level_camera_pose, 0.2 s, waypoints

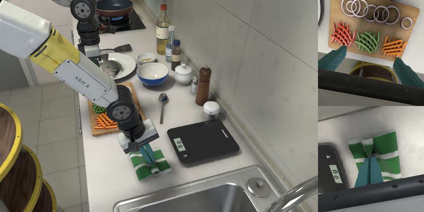R -33 658 535, 27 96 10, -89 29 -34, 3. L -234 520 802, 0 100 0, 29 0 -96, 110. Camera 1505, 0 63 77, 100 1 0
R492664384527596510411529466003 L442630450500600500529500404110

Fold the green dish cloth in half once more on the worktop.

R492664384527596510411529466002
